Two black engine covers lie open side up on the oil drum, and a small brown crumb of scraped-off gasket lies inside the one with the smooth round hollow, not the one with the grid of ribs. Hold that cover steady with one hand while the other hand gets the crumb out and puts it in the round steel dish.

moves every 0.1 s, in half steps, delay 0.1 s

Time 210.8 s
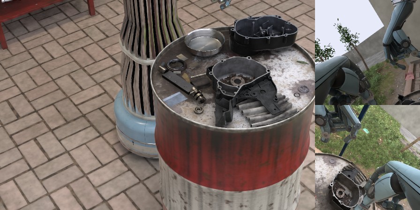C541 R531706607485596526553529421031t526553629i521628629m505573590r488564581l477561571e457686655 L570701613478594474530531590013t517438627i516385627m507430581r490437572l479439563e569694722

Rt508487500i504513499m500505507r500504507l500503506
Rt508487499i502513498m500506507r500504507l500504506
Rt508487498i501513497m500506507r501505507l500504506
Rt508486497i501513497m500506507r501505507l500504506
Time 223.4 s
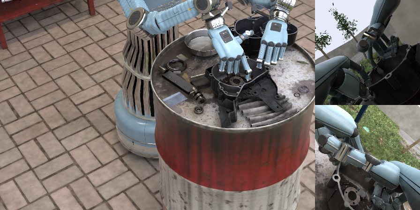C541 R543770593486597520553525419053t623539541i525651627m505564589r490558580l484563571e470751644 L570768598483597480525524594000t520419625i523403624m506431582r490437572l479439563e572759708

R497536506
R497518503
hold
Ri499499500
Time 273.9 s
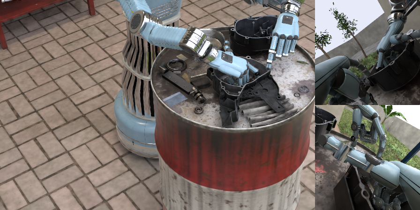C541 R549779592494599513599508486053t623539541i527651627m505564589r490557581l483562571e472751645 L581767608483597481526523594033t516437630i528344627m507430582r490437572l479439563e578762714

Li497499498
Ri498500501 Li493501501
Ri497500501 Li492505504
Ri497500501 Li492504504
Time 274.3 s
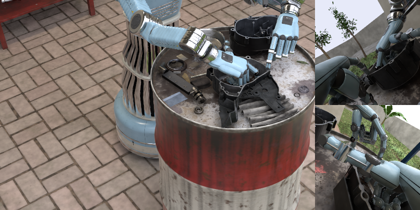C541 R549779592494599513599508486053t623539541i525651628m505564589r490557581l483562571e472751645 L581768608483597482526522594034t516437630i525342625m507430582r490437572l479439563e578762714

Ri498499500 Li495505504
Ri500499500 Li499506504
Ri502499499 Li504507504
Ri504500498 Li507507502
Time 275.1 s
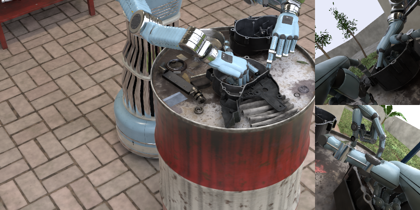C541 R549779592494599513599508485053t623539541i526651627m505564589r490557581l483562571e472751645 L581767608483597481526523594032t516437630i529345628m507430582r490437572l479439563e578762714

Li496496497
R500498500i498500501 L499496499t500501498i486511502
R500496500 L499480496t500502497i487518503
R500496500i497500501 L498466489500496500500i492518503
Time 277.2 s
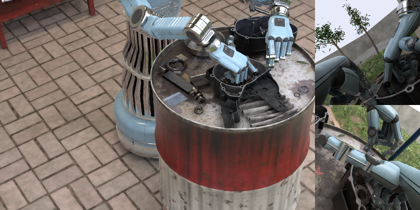C541 R546775591482597514594521474052t623539541i525651627m505564589r490557581l483562571e473747645 L575761593487596475510527596013t517438627i517384627m507431582r491437572l480439563e571756707

L513526515
L513534518
L505534514501502501500
L498524510
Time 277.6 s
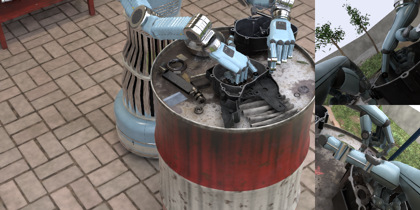C541 R547775591482597514594521474052t623539541i525651627m505564589r490557581l483562571e473747645 L577768596486596475511526596013t517438627i517384627m507431582r491437572l479439563e573762710

L497510505
L497500503
hold
hold
Lt501499500
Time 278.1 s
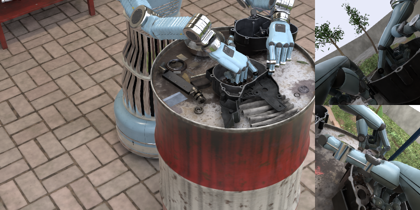C541 R546775591482597514594521474052t623539541i525651627m505564589r490557581l483562571e473747645 L576769597486596476511526596013t517438627i517384627m507431582r491437572l479439563e573764711

Lt509497501
Lt510486499
Lt509486499
Lt504486498
Lt502489498
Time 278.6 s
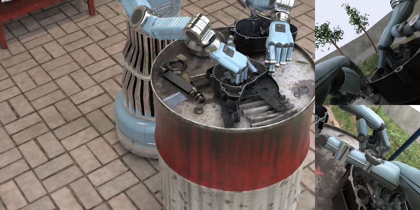C541 R546775591482597514594521474052t623539541i525651627m505564589r490557581l483562571e473747645 L576769597486596476511526596001t527425627i517384627m507431582r491437572l479439563e573764710

Lt501489497
Lt501490496
Lt501488495
Lt502487493
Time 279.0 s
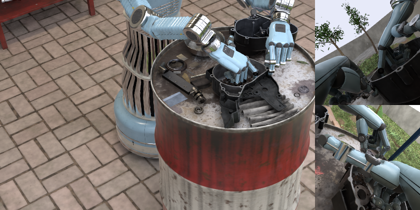C541 R546775591482597514594521474052t623539541i525651627m505564589r490557581l483562571e473747645 L576769597486596475511526596000t529413624i516384627m507431582r491437572l479439563e573764711

L499500501t502485492
hold
Lt502496498
R500498500 Lt502500500
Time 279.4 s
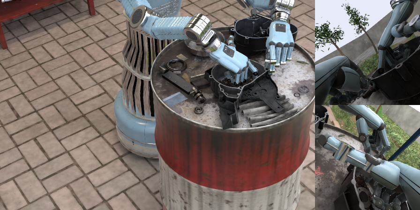C541 R547775591482597514594521474052t623539541i525651627m505564589r490557581l483562571e473747645 L577769597486596475511526596000t530400617i516383627m507431582r491437572l479439563e573764711

hold
hold
L500500497500502500500
L500500494
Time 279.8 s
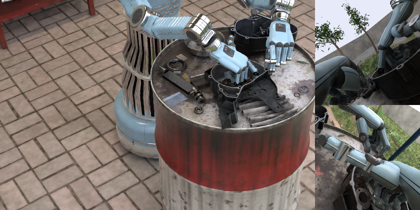C541 R547775591482597514594521474052t623539541i525651627m505564589r490557581l483562571e474747645 L577769597486596475511526596000t531401618i516384627m507431582r491437572l479439563e573763710

L500500494500504500500t498499500
R499500501 L500500494500506500500t497499500
L502500493500504500500t496499500
L503498494500504500500t498498499
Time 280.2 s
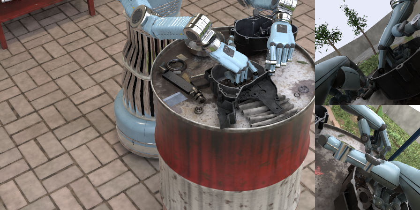C541 R546775591482597514594521474052t623539541i525651627m505564589r490557581l483562571e473747645 L577769596485596476514526595000t529401618i516384627m507431582r491437572l479439563e572760709

L500500503500500500500t500498498
L497500506t503497498
Lt505498498
Lt506499499
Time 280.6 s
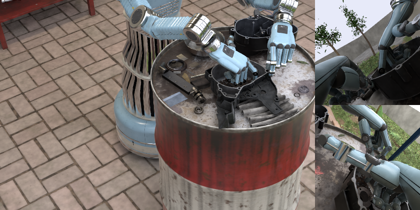C541 R546775591482597514594521474052t623539541i525651627m505564589r490557581l483562571e473747645 L577769596484596476515526595000t529399617i516383627m507431582r491437572l479439563e572761709

Lt505499499i500501500
R499500501500502500500 Lt502499499
R503500506499510499500 Lt499498499
R505500509496516498500 L497500500t495498499
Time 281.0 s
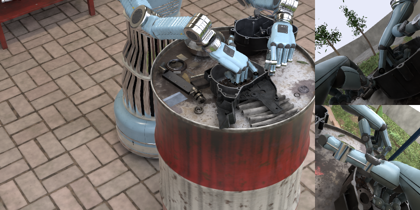C541 R547775592483597514593521471052t623539541i525651627m505564589r490557581l483562571e472749644 L577769596484596476514527595000t533399617i516384627m507431582r491437572l479439563e572761709

R505502512496518498500 Lt494498499
R506502513497520497500 Lt494498499
R507502510497520497500
R507500510497518500500 Lt499499500
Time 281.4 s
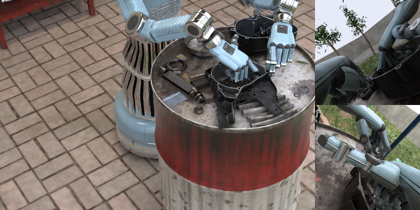C541 R548776594486598514589518458052t623539541i525651627m505564589r490557581l483562571e468755644 L577769596484596476515526595000t527398616i516384627m507431582r491437572l479439563e572761709

R505500512497518500500 Lt504500500
R506500513497520497500 Lt507500500
R506502513497520497500 Lt507499499
R508502512496518498500 Lt507498498
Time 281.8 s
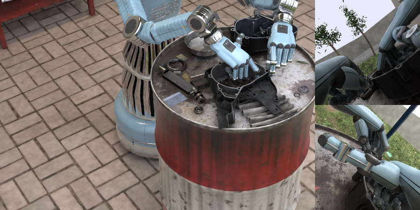C541 R550776596489599513582516445052t623539541i525651627m505564589r490557581l483562571e466758644 L577769596484596476515526595000t531398616i516384627m507431582r491437572l479439563e572761709

R508504512497518500500 Lt498497498
R505508512499518499500 Lt495498499
R499498499500498500500 L500500500
L501498501t494498499
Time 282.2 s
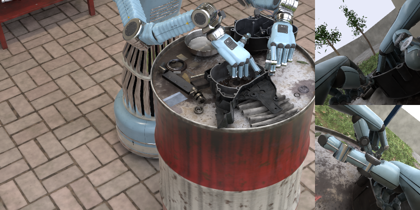C541 R551777599492599513575515435052t623539541i525651627m505564589r490557581l483562571e466760644 L577769596484596476515526595000t530395614i516384627m507431582r491437572l479439563e572761709

Lt498498499
Lt501499499
R499500501 L500500500t504500500
Lt504500500
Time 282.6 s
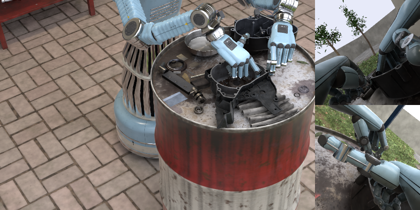C541 R551776598491599513577515438052t623539541i525651627m505564589r490557581l483562571e466759644 L577769596484596476515526595000t528394614i516384627m507431582r491437572l479439563e572761709

Lt505499499
L499498501t505498498
Lt504497498
Lt500498498
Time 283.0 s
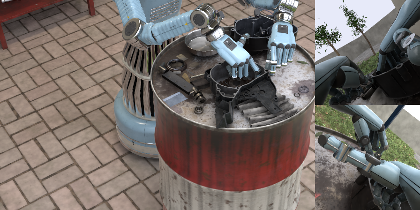C541 R551776598491599513577515438052t623539541i525651627m505564589r490557581l483562571e466759644 L577769596484596476515526595000t534393613i516384627m507431582r491437572l479439563e572761709

Lt497497498
R500498500 Lt495497498
Lt495497498
Lt495497498
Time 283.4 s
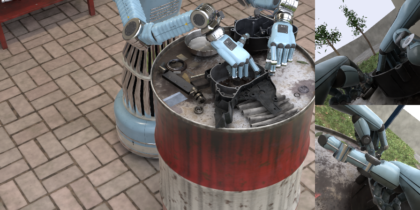C541 R551776597491599513577515438052t623539541i525651627m505564589r490557581l483562571e466759644 L577769596484596476515526595000t531390611i516384627m507431582r491437572l479439563e572761709

hold
R496498498501498499500 L500492500t491529515i500505500
R484494488504492499500 L501474499t487557517i500502500
R476490479508488500500 L496462496499502499500t488555514i500501500
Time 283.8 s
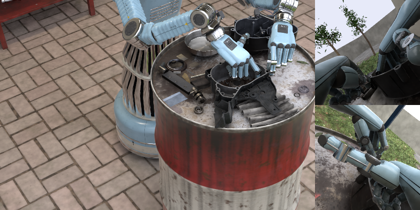C541 R550776597491599513578515440052t623539541i525651627m505564589r490557581l483562571e465759644 L577768596484596476515526595000t524400617i516387627m507431582r491437572l479439563e572759709

R477492480507486502500 L484462491499504499500t494529505i500498500
R481496482506486503500 L475470485499506496500t499507501i500498500
R482496483503486503500 L470478481497508494500t501496500
R486496488501488501500 L473486484499508496500t502494499
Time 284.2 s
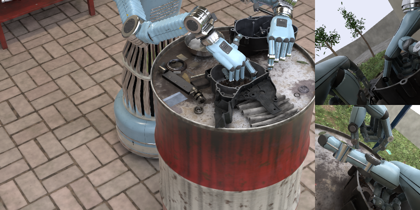C541 R545775593488598517584519449052t623539541i525651627m505564589r490557581l483562571e466754643 L574761593486596476519527594017t515442630i516385627m507431582r491437572l479439563e569752705

R493498495501494501500 L485492492t501493498
Lt500497499
hold
R500500500
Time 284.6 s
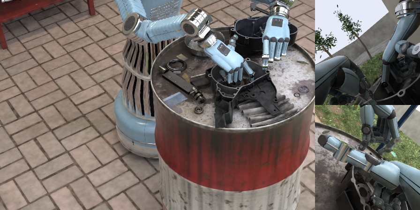C541 R544775592486597518586521453052t623539541i525651627m505564589r490557581l483562571e466753643 L571759591486596476522527594014t517438628i516385627m507430582r491437572l479439563e567749704

hold
hold
Li504510500
hold
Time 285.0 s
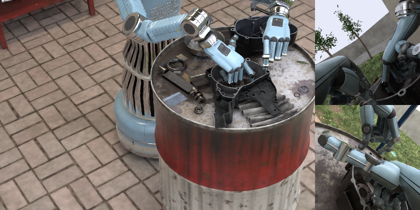C541 R544775591486597517586521453052t623539541i525651627m505564589r490557581l483562571e466753643 L571759591486596476522527594015t517439627i516385627m507430582r491437572l479439563e567750704

Li503510500
R499498501 Li502506500
Li502504500
Li502502500
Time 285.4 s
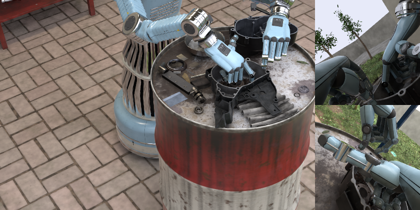C541 R544775591486597517586521453052t623539541i525651627m505564589r490557581l483562571e466753643 L571759591486596476522527594009t517439627i521397628m507430582r491437572l479439563e567749704

Li502501500
Li502500500
Li502500500
hold
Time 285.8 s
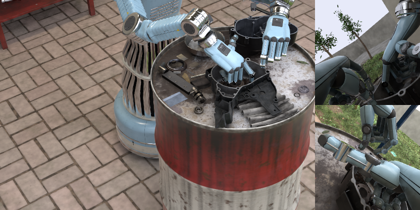C541 R544775591486597517586521453052t623539541i525651627m505564589r490557581l483562571e466753643 L571759591486596476522527594008t517439627i523398628m507430582r491437572l479439563e567749704

Li501500500
hold
L501502501
L503514503497506503500
L504528504496510504500
L503534506497508503500
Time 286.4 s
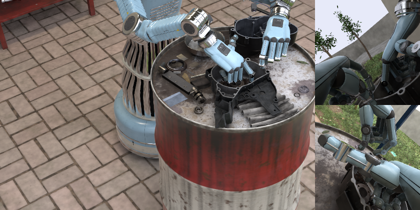C541 R544774591486598517586521453052t623539541i525651627m505564589r490557581l483562571e466753643 L571761592484596475524528593008t517439627i525398628m507430582r491437572l479439563e567751704

L503530506499504501500
L501518504
hold
hold
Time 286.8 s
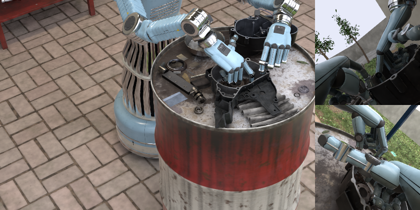C541 R544775591486597517586521453052t623539541i525651627m505564589r490557581l483562571e466753643 L572767592483595474526530592008t517439627i525398628m507430582r491437572l479439563e568754705

hold
L499498501t499501501i500505499
Lt500491500
hold
Lt500491499i499505498
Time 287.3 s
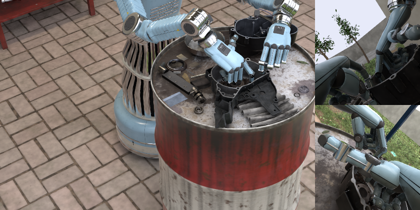C541 R544775591486597517586521453052t623539541i525651627m505564589r490557581l483562571e466753643 L571767592483595474526529592000t518433628i525403627m507431582r491437572l479439563e568754705

Lt500491499
Lt500491498i499505498
Lt500495499i499505498
Lt500497499
